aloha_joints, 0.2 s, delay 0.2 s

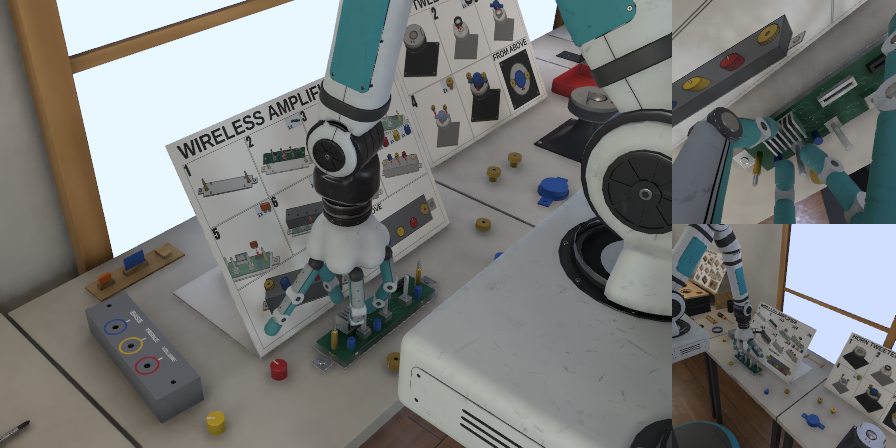R joints -2 31 136 -11 13 -166, 402 3 856, 0 -5 -100, -100 1 0, 30, tips 0 -22 146, 108 -35 134, 13 18 147, -13 19 147, -108 -35 134. Torso joints 745. Base. Camera -80 549 1505, 55 -60 -58, -73 -68 0
[-0.038, 0.544, 2.378, -0.197, 0.227, -2.899, 0.19, 0.000, -0.022, 0.146, 0.108, -0.035, 0.134, 0.013, 0.018, 0.147, -0.013, 0.019, 0.147, -0.108, -0.035, 0.134, 0.745, 0.000, 0.000, 0.000]

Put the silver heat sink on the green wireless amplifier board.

[-0.037, 0.536, 2.379, -0.190, 0.235, -2.907, 0.07, 0.000, -0.010, 0.141, 0.109, -0.035, 0.133, 0.006, 0.009, 0.141, -0.006, 0.009, 0.141, -0.108, -0.035, 0.133, 0.745, 0.000, 0.000, 0.000]
